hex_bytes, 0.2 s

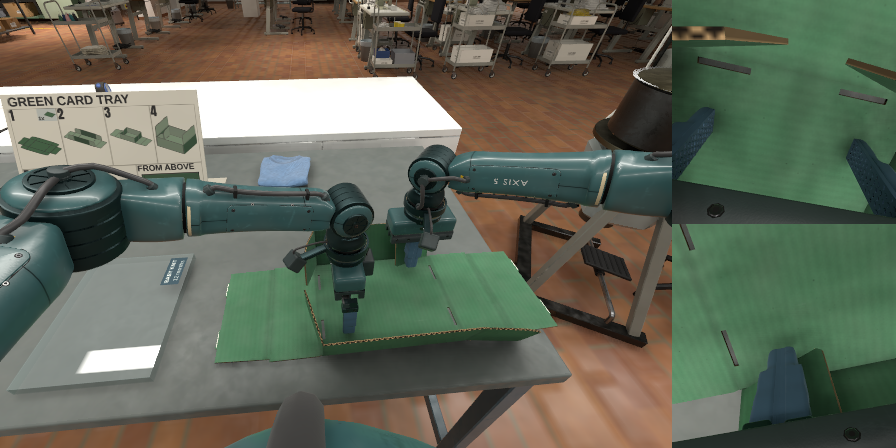R 150 451 405, 0 100 0, -99 0 -11, 0. L 16 472 330, 0 100 0, -11 0 99, 110. Base. Head -6 41. Camera 487, 0 66 75, 100 0 0

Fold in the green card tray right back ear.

869788802800800800FEE800800800800800800000800800800800800
